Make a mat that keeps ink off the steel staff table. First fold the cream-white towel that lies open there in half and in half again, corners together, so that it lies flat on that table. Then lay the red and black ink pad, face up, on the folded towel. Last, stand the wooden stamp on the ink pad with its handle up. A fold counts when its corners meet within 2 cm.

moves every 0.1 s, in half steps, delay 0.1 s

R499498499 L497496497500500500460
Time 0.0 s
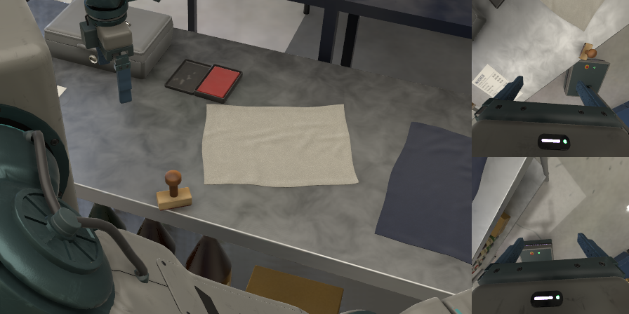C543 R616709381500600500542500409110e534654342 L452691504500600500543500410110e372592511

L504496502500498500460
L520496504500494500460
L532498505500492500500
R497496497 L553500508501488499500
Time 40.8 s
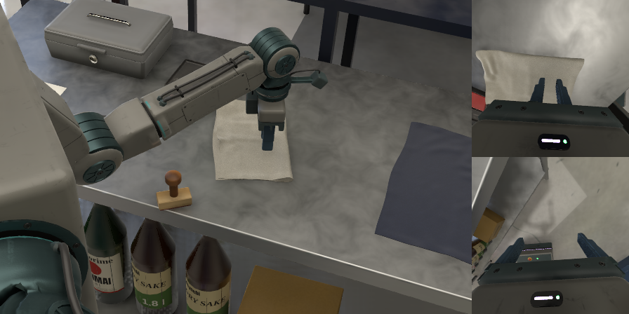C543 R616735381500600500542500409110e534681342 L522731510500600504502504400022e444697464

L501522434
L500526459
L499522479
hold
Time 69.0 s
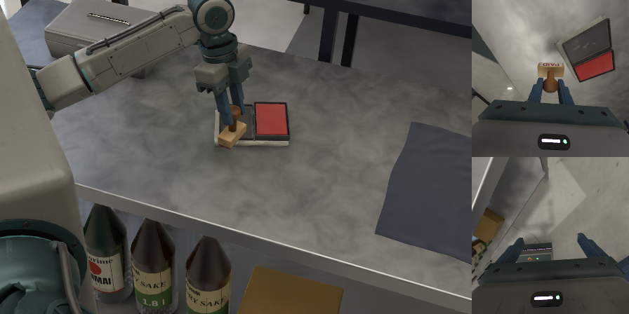C543 R616735381500600500542500409110e534681342 L505715509521597484557501582029e416688484

L585500601503432500500
L572512586503446500500
L557522567501460499500
L535532544501474499500
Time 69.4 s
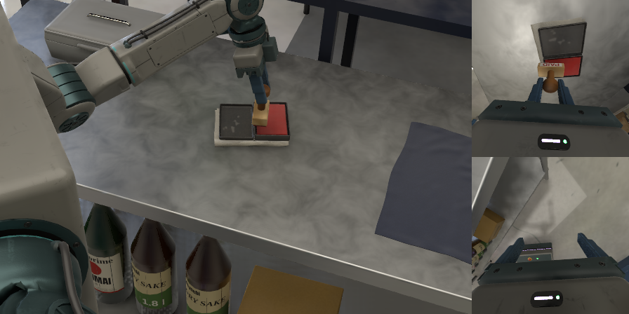C543 R616735381500600500542500409110e534681342 L521716528525597495516501599029e432686485

L519532523
L507524507
L501512501
hold
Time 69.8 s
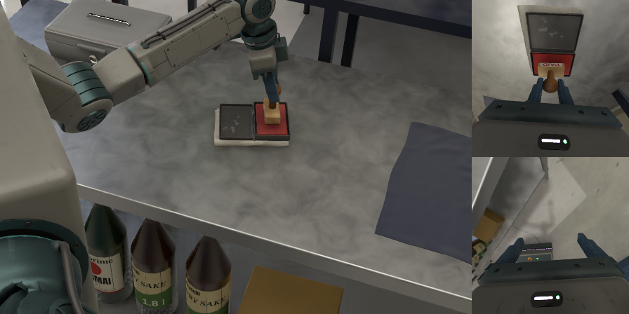C543 R616735381500600500542500409110e534681342 L526721534526597498505501600029e438685485

hold
hold
hold
L499498496
L499504496
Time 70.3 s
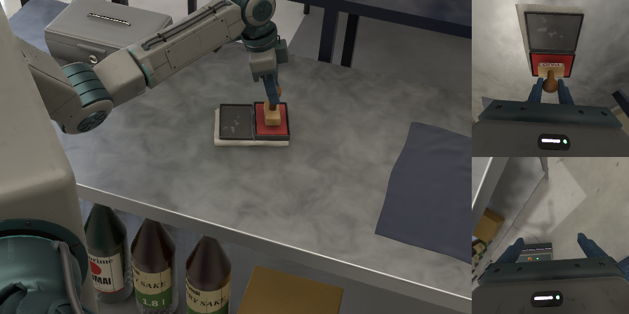C543 R616735381500600500542500409110e534681342 L526722534526597498505500600029e438685484

L499508496
L499510499
L499512499
L499512499
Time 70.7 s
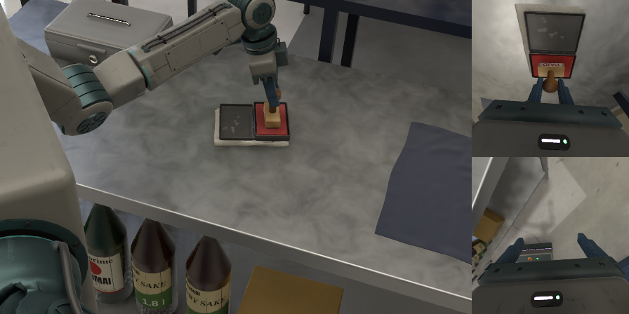C543 R616735381500600500542500409110e534681342 L526723534526597498505500600029e438685484

L497514497
L499496499
hold
hold
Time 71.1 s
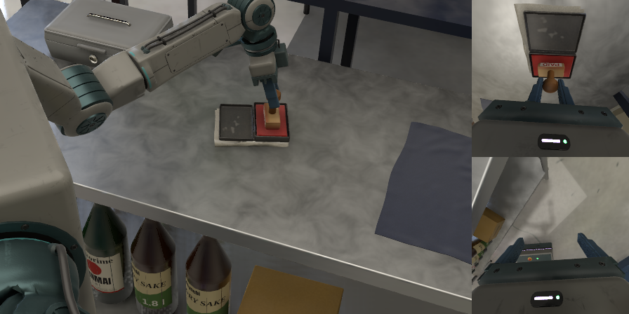C543 R616735381500600500542500409110e534681342 L526723534526597499505500600029e438685484

hold
hold
hold
L497498497500500500531
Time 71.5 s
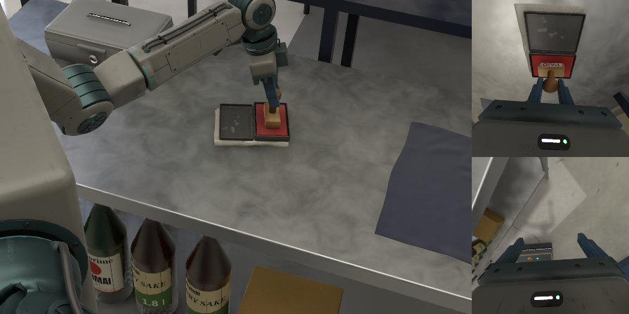C543 R616735381500600500542500409110e534681342 L526723534526597498505500600029e438685484

hold
hold
hold
L500496497
hold
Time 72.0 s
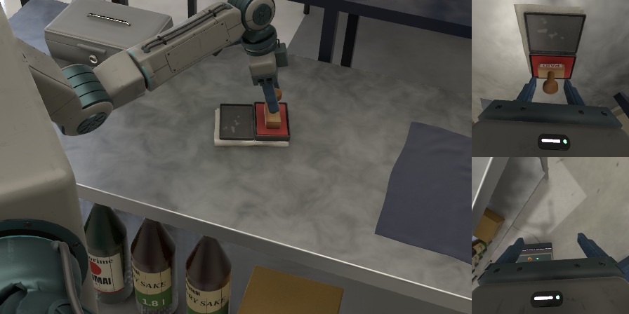C543 R616735381500600500542500409110e534681342 L526724534526597498505501600060e438685484

hold
hold
L499496499
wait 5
L499494496
hold
hold
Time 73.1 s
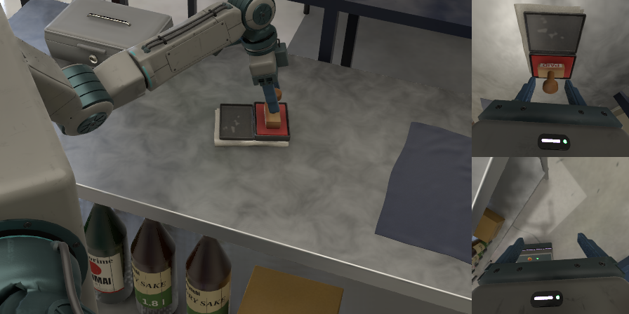C543 R616735381500600500542500409110e534681342 L526723534526597498505501600060e438685484

hold
L496486498
L493472498
L486450499
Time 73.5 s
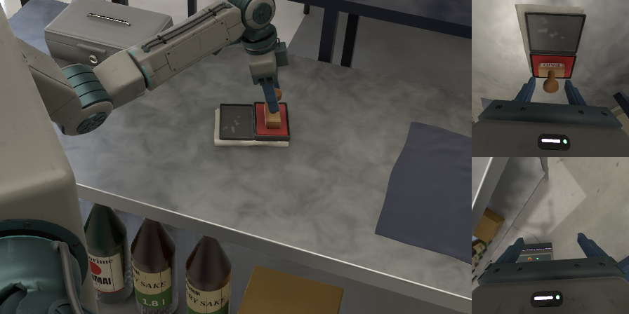C543 R616735381500600500542500409110e534681342 L526723534526597498505501600060e438685484

L482430498
L476412498
L473402498
L472400499
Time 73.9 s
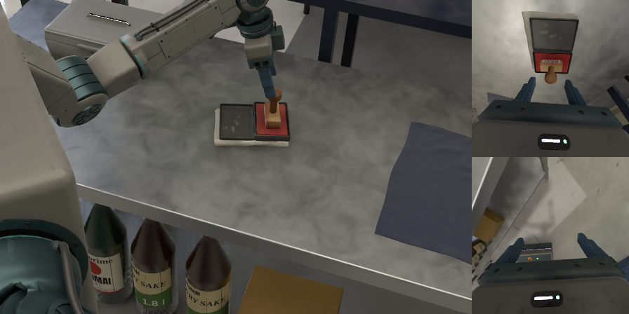C543 R616735381500600500542500409110e534681342 L523712534526597498504500600060e436683487

L473404498
L477418499
L482434498
L489458497
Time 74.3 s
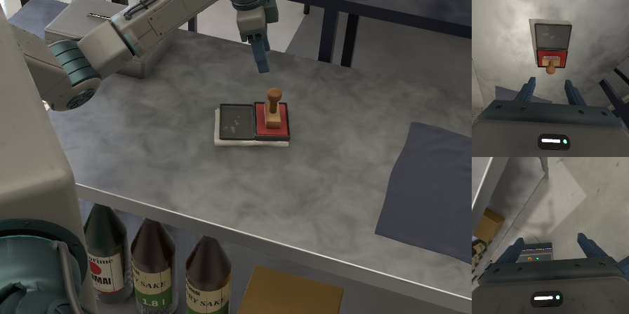C543 R616735381500600500542500409110e534681342 L519698534526597499504500600060e433679492

hold
L497490497
hold
hold
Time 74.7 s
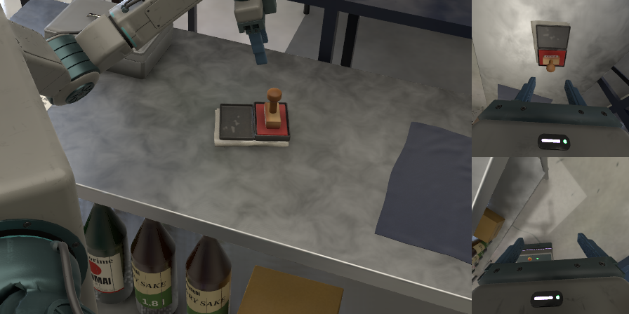C543 R616735381500600500542500409110e534681342 L518694534526597498505501600060e432677494

hold
hold
hold
hold
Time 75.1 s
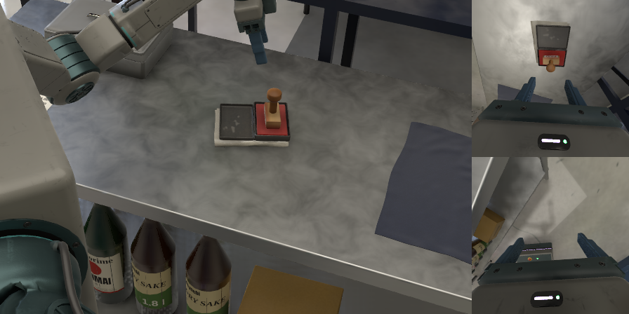C543 R616735381500600500542500409110e534681342 L518694534526597498505501600060e432677494

hold
hold
hold
hold
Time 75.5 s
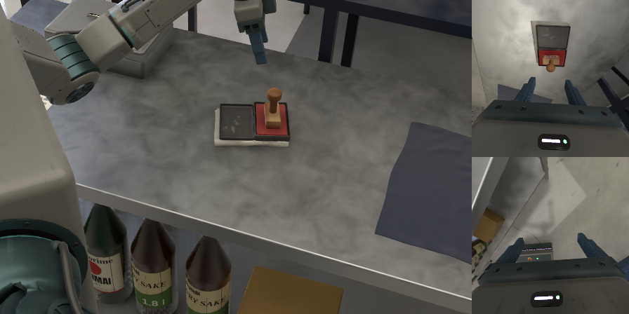C543 R616735381500600500542500409110e534681342 L518694535526597498505501600060e432677494

done
